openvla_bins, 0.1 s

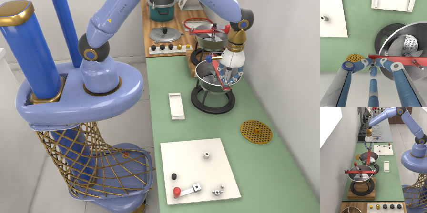R 266 -100 894, 2 71 71, 39 -66 65, 9, tips 0 -13 147, 9 6 146, -12 7 146. Base. Camera 755, -1 -71 -70

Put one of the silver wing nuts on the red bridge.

128 128 129 129 137 138 0 128 128 128 129 128 128 128 128 128 128 128 128
